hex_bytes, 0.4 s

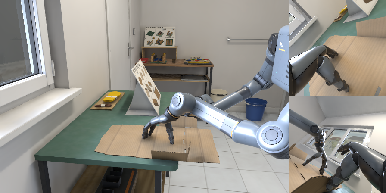R 179 394 1065, -70 43 -57, -33 -90 -27, 96, tips 16 -16 121, 29 106 123, 6 107 124, -18 107 121. L 63 473 919, -3 100 1, 83 3 -55, 96, tips 18 13 121, 29 -106 123, 6 -108 124, -18 -107 121. Base. Camera 489, 0 29 96, 100 1 0

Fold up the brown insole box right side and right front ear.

8FE8D694BAA17F581A16F7FE8198078008008008008008008008008008008008008008008001437F28027FE80080080080080D802800800800800800800
